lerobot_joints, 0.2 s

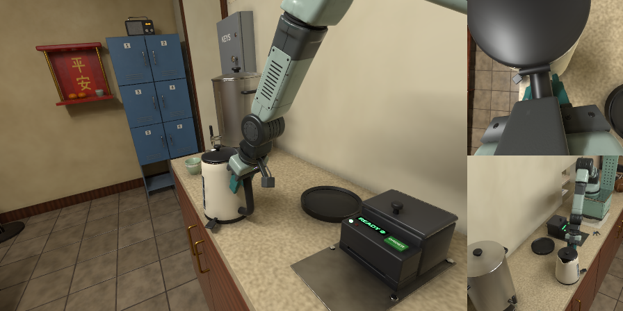R joints -12 52 0 96 -5 0 5, 615 98 124, 51 11 -85, 20 -98 0, 28. Camera 59 328 450, 87 -35 -36, -41 -91 -10
{"j1.pos": -11.7, "j2.pos": 52.5, "j3.pos": 0.0, "j4.pos": 96.4, "j5.pos": -5.0, "j6.pos": -0.3, "j7.pos": 4.9, "grip.pos": 30}

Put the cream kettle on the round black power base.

{"j1.pos": -11.6, "j2.pos": 50.2, "j3.pos": 0.2, "j4.pos": 97.1, "j5.pos": -5.0, "j6.pos": 0.7, "j7.pos": 4.9, "grip.pos": 0}
